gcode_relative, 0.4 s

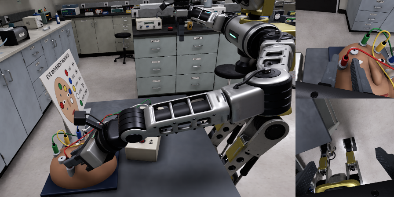R 316 -130 277, 0 0 -100, 0 -100 0, 110. L 639 505 112, 81 -11 -58, -14 -99 0, 23. Base. Camera 407 880 487, 7 -88 -48, -100 -5 -5

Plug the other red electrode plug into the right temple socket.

T2 G91 G1 X-49.0 Y-18.4 Z61.4 A0.3 B3.8 C0.1 S23.5
